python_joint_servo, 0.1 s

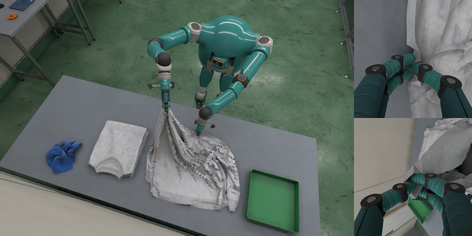R joints 114 62 -50 71 -103 69 15, 747 -208 381, 74 27 -62, -58 -21 -79, 0, tips 0 -3 142, 12 5 144, -12 8 145. L joints 112 10 -75 24 -91 81 37, 655 -31 26, 5 -5 -100, 100 0 5, 0, tips 0 5 146, 12 -4 147, -12 -5 148. Torso joints 404. Base. Camera 1210 -27 1218, -45 -12 -88, -28 96 1
right.servo_j([1.983, 1.083, -0.874, 1.236, -1.800, 1.208, 0.270])
right.gripper.move(0.000)
right.move_thumb(0.000, -0.003, 0.142)
right.move_index(0.012, 0.005, 0.144)
right.move_middle(-0.012, 0.008, 0.145)
left.servo_j([1.954, 0.182, -1.309, 0.413, -1.590, 1.422, 0.639])
left.gripper.move(0.000)
left.move_thumb(0.000, 0.005, 0.146)
left.move_index(0.012, -0.004, 0.147)
left.move_middle(-0.012, -0.005, 0.148)
torso.move(0.404)
base.move(0.000, 0.000, 0.000)

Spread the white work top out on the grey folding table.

right.servo_j([1.983, 1.084, -0.874, 1.237, -1.800, 1.208, 0.270])
right.move_thumb(0.000, 0.014, 0.131)
right.move_index(0.012, -0.009, 0.137)
right.move_middle(-0.012, -0.009, 0.136)
left.servo_j([1.975, 0.230, -1.303, 0.484, -1.582, 1.453, 0.669])
left.move_thumb(0.000, -0.022, 0.128)
left.move_index(0.012, 0.017, 0.134)
left.move_middle(-0.012, 0.019, 0.135)
